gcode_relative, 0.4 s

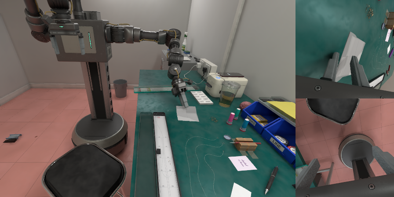R 449 85 1049, 0 0 -100, 0 -100 0, 110. L 497 668 782, 67 25 -70, 72 1 69, 25. Camera 1150 433 1182, -88 4 -48, 3 100 3

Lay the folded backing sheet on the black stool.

T2 G91 G1 X-1.3 Y0.3 Z-0.4
